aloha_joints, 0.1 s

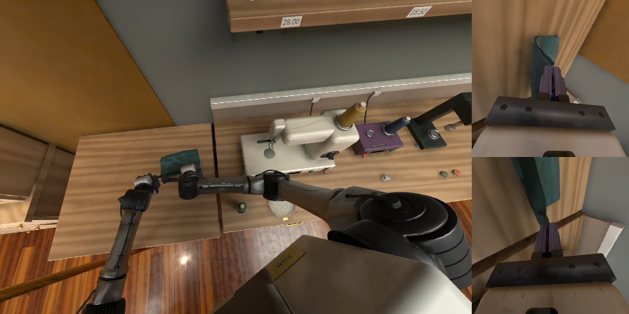R joints 25 2 -59 87 -17 -88 -15, 502 17 141, 62 -21 -75, 72 -24 66, 2. L joints 23 33 -45 96 22 -52 -62, 560 192 140, 62 -21 -75, 71 -24 66, 2. Torso joints 606. Base. Head -34 69. Camera 206 -31 849, 30 -20 -93, -56 -83 0
[0.407, 0.579, -0.783, 1.670, 0.378, -0.916, -1.090, 0.02, 0.444, 0.038, -1.022, 1.517, -0.297, -1.539, -0.262, 0.02, 0.606, 0.000, 0.000, 0.000, -0.595, 1.200]

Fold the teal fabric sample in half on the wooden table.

[0.332, 0.598, -0.785, 1.667, 0.339, -0.855, -1.073, 0.00, 0.399, 0.033, -1.068, 1.482, -0.322, -1.505, -0.198, 0.00, 0.607, 0.000, 0.000, 0.000, -0.595, 1.200]
